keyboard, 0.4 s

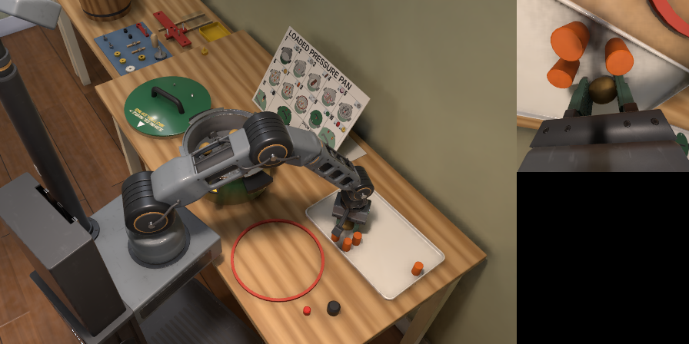R 256 1229 820, 0 100 0, -94 0 33, 38. Base. Camera 1254, 0 77 64, 100 0 0

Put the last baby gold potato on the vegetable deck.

> r46 x5
